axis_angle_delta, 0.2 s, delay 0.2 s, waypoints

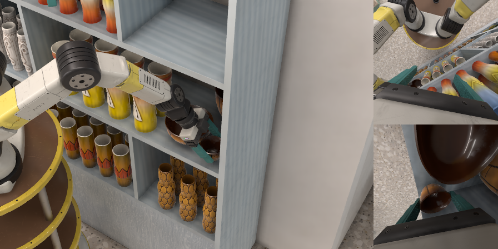R 776 -145 887, 53 -11 -84, 53 82 22, 85. L 339 108 1380, 0 0 -100, 0 100 0, 110. Camera 432 -1378 2254, 14 70 -70, 98 -20 0

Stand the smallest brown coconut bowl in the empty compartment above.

right position: -0.6 -0.5 0.3; rotation: 0.33 0.90 -0.28 0.3; gripper: 7.9
left position: 0.0 0.0 0.0
